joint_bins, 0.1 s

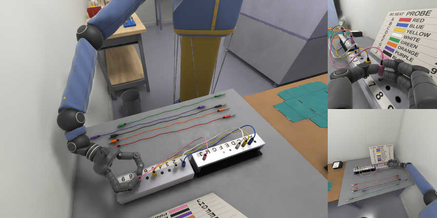R joints 62 38 -78 55 -31 49 130, 1004 -190 99, 24 93 -28, 97 -24 3, 6, tips 0 -18 159, 15 10 160, -15 13 161. Torso joints 794. Base. Camera 1154 -40 652, -66 -17 -73, -19 98 -5

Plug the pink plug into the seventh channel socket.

128 128 128 127 128 128 128 0 128 128 128 128 128 128 128 128 128 128 128 128 128
